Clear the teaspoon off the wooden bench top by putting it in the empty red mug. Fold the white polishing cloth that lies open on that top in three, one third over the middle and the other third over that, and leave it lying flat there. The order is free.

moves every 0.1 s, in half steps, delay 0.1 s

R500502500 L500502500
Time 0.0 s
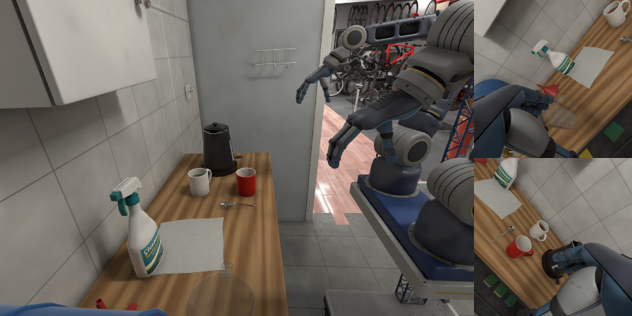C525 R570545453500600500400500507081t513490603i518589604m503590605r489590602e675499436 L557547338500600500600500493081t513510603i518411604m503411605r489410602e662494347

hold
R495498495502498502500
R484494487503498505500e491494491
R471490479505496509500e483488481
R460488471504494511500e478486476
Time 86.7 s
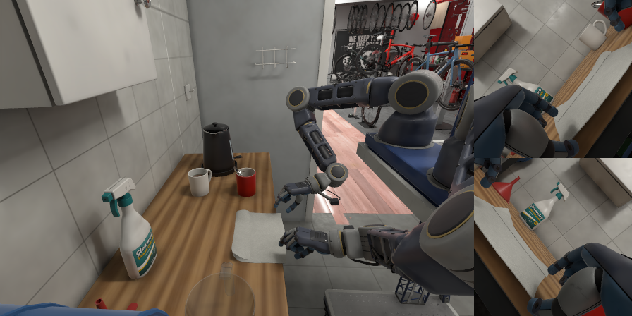C525 R538628411443582489420443484025t512513604i513566606m505537563r492533555e566551479 L534628364446582519577558473025t513487604i513435605m505463563r492466555e568549288

R497516493 L493516491
R492530489e499528492 L487530482
R493530491 L490530486
R498524498 L497524495
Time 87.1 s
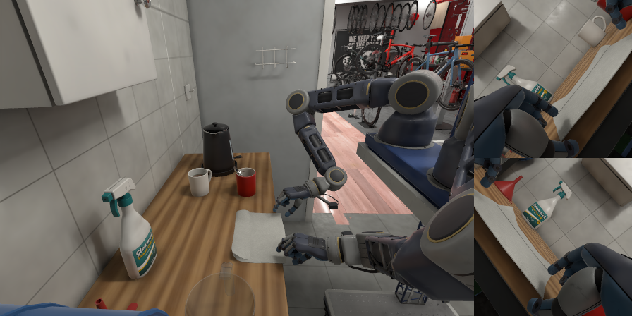C525 R536632409444582489420443485025t512513604i513566606m505537563r492533555e566554478 L533632361446582519577558473025t513487604i513435605m505463563r492466555e568550288

R500524500 L500524500
R500522500 L502522500
R502514500 L500514498
Rt500502500i500498500 Lt500499500i500501500
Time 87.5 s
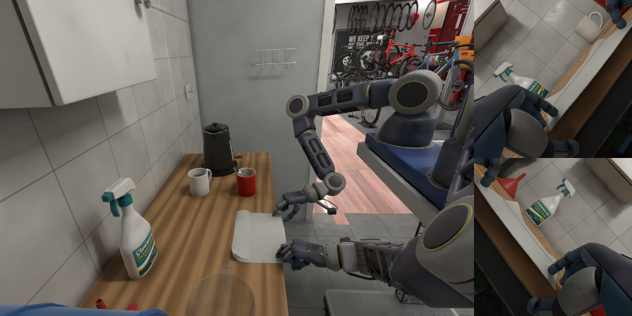C525 R536636409443582489420442484026t512513604i513566606m505537563r492533555e566558477 L532636361446582519577558473026t513487604i513434605m505463563r492466555e568554289

R500502500t501506499i501492499m500500499r500500499 L502502500t500495500i500506500m500500499
R498500500t500504500i500495500m500500499r500501500 Lt500496500i500505500
R498500500t500503500 L500500502
R498500498t500507499i500492499m500500498r500500499 Lt500497500
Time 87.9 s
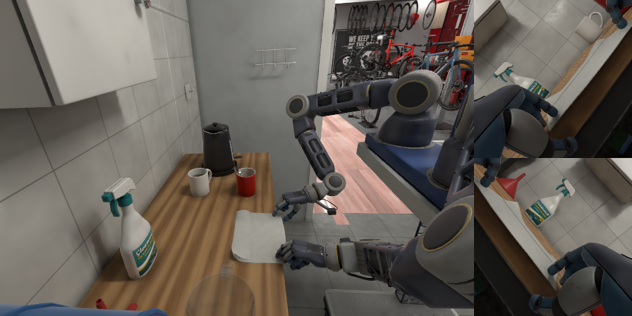C525 R536636409443582489420442485021t513517604i513564606m505537562r492534555e566558477 L532636361445582519577558473022t513483604i512434605m505463562r492466555e568554289

R498500498t500499500i500497499m500500501r500500501 L502500500i500505500m500500501
R498498500t501504500i501493499m500499500r500500499 L500498500t500497500i500505500
R498498500t500501501i500495500m500500502r500500501 L498498502t500497500i500505500
R498498500t500503500i500496500m500500501 L498498502t499497500i500506500
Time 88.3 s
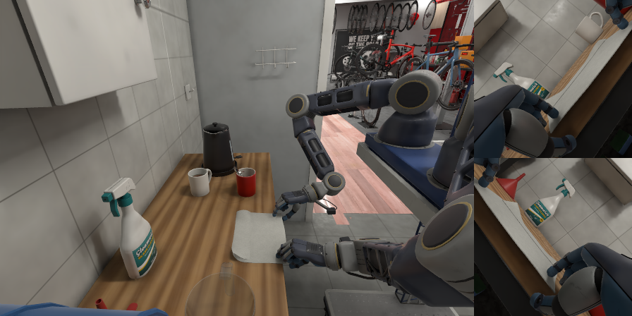C525 R535635409443582489420442484015t513520604i513560605m505536562r492534555e566557477 L532635362446582519577558473018t513481604i512438605m506463563r492466555e568553289

R500498498t500503500i500496500 L502498502t499497500i500506500
R504498499t500504500i500496500 L504498501t500497500i501506500
R507498497i500496500 L506498501t500496500i500507500
R507498497t500503500i500496500 L506498501i500507499
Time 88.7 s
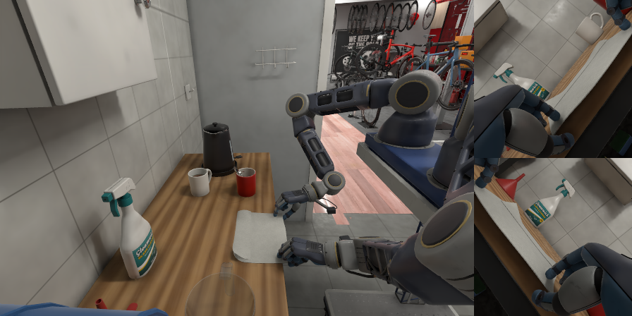C525 R535635408444582489420443484010t513524604i513556605m505536562r492534556e566557477 L532635362446582519577558473012t512477604i513443606m506463563r492466555e568553289

R504500499t499503500i500495500 L506500501i501506499m500500499
Rt500503499i500497499 Lt501492498i502510497m500500498r500500499
Rt500508498i501491498m500500498r500500498 Lt500499500i500503500m499500500r500500501
Rt501513496i502486496m500500497 Lt501495498i501506498m500500499r500500499
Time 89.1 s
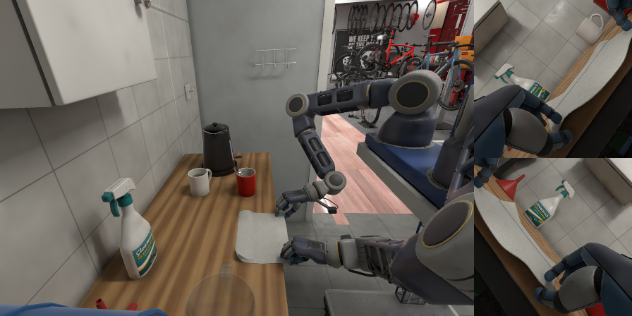C525 R536634408444582489420443485004t513528604i513553605m505536563r492534556e566557477 L533634362445582519577558473004t513472604i513449605m506463561r492466555e568553289

Rt501512496i502487496r500500497 Lt501491497i502511496m500500497r500500498
Rm500500497 Lt501488496i502513495m500500497
Rm500500497r500500498 Lm500500497r500500498
Rt500505499i501493498r500500498 Lm500500497r500500498
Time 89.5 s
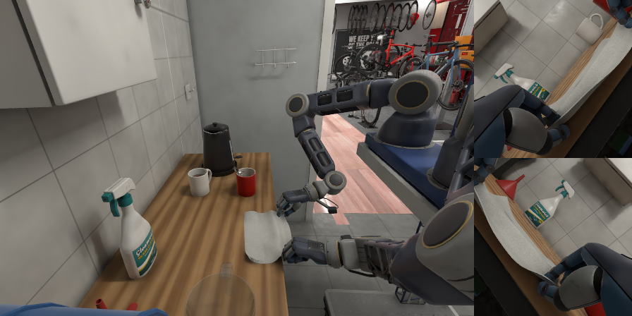C525 R536634408443582489420442485000t513535602i514547604m505536559r492534552e566557477 L533634362446582519577558473000t513467602i514455603m505463559r492466553e568553289

Rt500503499i501494498m500500497r500500498 Lr500500498
Rt500503500i501496499r500500498 Lm500500497r500500498
Rt500502500i500498499m500500497r500500498 Lr500500498
Rt500500501i500499500m500501498r500501498 Lt500494498i501508497m500500498r500500498
Rt500499500i500501500m500501500 Li501507498m500500498r500500498
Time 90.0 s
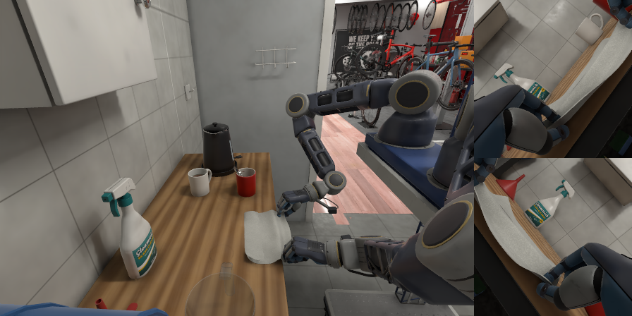C525 R536634408444582489420443484000t513533603i514546604m505537555r492534549e566557477 L533634362446582519577558473000t513467602i514454603m505463555r492466550e568553289

Ri500501501m500500502r500501501 Lt500495499r500499498
Rm500500503r500500502 Lt501496499i501506498m500499498
Ri500502501m500499503r500500503 Li501505499
Rt500500501i499502501m500500503r500499503 Lt500498500i500503500r500499499
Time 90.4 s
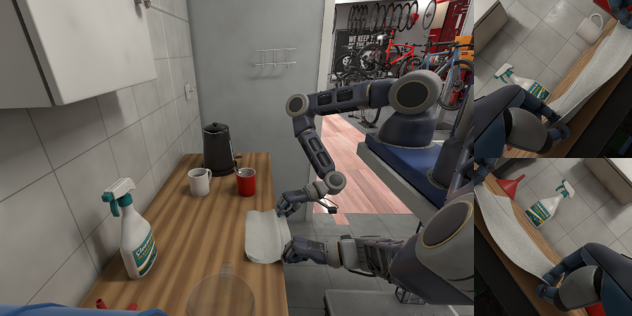C525 R536634408444582489420443484000t513531604i514546604m505537557r492535550e566557477 L533634362446582519577558473000t513467603i514455604m505463553r492465548e568553289

R500500500t500502500i499500500 Lt500499500i500502500m500500501r500499500
R500498500t500504499i500498499m499500500r499500500 L500498500t500498500
R500496500t500505498m500500498r500501498 L500496500t500497499i500503499m500500502r500500501
R502498500 Lr500500501
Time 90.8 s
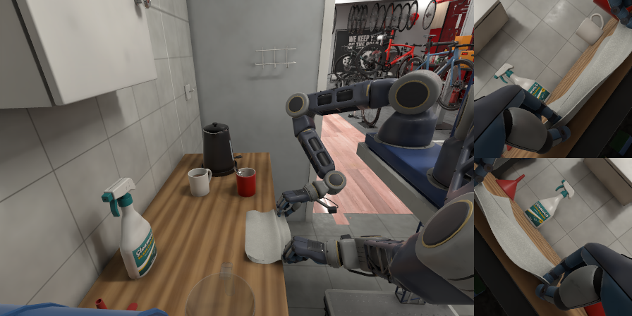C525 R536634408444582489420443484000t513532604i514545604m505537558r491534552e566556477 L533634362446582519577558473000t513468603i514455605m505462554r492464548e568553289

R504496499i500498500 L504496501500500498500
R509484497499500494500m500500499r500500499 L512484502499500494500r500500501
R509470495498500488500m500500499 L516472503500500490500m500501501e502464488
R502464498499500484500 L510466502499500484500
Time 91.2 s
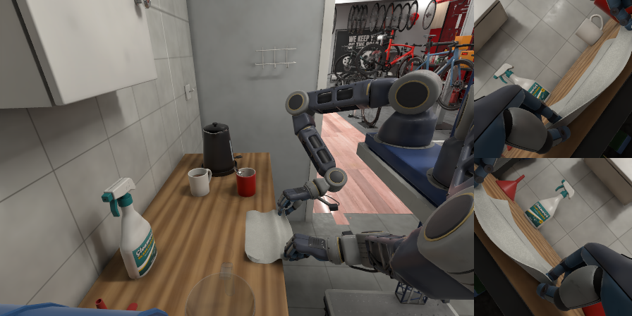C525 R537631408446584489418445485000t513533603i514546605m505537557r492535550e565555477 L534631362448584519579555473000t513468603i514455604m505462555r492464549e568550288

R496464499498500477500 L502466500497500479500
R490468500498500473500 L494466501498500475500
R484472501499500471500 L488470500499500471500
R480474501497500471500 L482474501499500469500
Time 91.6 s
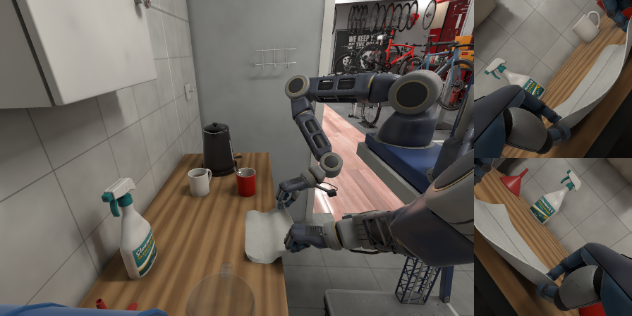C525 R536624408462592488409460485000t513533603i514545605m505537556r492535550e564540479 L534624362463591518587540472000t513468603i514455604m505463555r492464549e566536289

R477478502497500469500e501416494 L477478502497500469500
R473482504499500469500e502420490 L471482501497500469500
R471486503499500469500 L469486503497500469500
R469488501497500469500 L469488503497500469500
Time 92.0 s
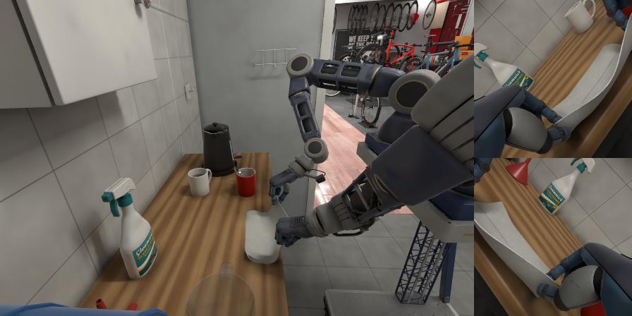C525 R531619408484598487403482486000t513533603i514545605m505537556r492535550e564522477 L529620363486598516594518472000t513468603i514455604m505463555r492464549e562517295

R467490503497500469500 L467490503497500469500
R465494502497500469500 L465494502497500467500
R465498502497500469500 L465498502497500467500
R465502504499500469500 L463500504497500469500
